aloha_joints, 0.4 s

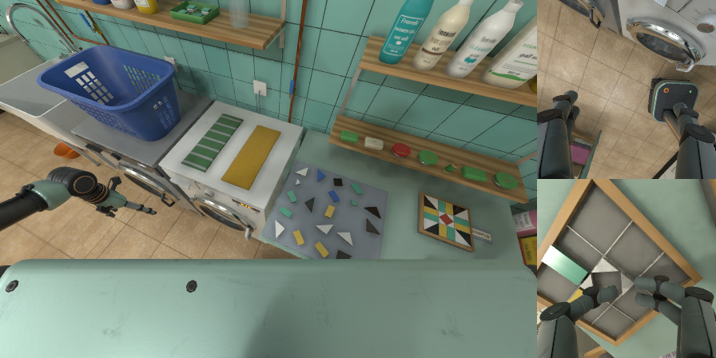R joints -38 65 44 106 -48 -5, 102 -751 39, 0 0 -100, 57 -82 0, 20, tips 0 -19 130, 12 17 131, -12 17 131. L joints -29 79 103 73 -64 104, 345 511 158, 0 0 -100, 0 -100 0, 126, tips 0 75 145, 12 -74 147, -12 -74 147. Torso joints 856. Base. Camera 118 -1 801, 50 0 -87, 0 -100 0
[-0.513, 1.386, 1.798, 1.271, -1.114, 1.819, 1.00, 0.000, 0.075, 0.145, 0.012, -0.074, 0.147, -0.012, -0.074, 0.147, -0.662, 1.130, 0.772, 1.851, -0.837, -0.095, 0.15, 0.000, -0.019, 0.130, 0.012, 0.017, 0.131, -0.012, 0.017, 0.131, 0.856, 0.000, 0.000, 0.000]

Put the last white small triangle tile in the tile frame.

[-0.509, 1.382, 1.797, 1.269, -1.118, 1.817, 1.00, 0.000, 0.075, 0.145, 0.012, -0.074, 0.147, -0.012, -0.074, 0.147, -0.948, 1.293, 1.172, 1.857, -0.627, 0.375, 0.16, 0.000, -0.020, 0.130, 0.012, 0.017, 0.131, -0.012, 0.018, 0.131, 0.856, 0.000, 0.000, 0.000]
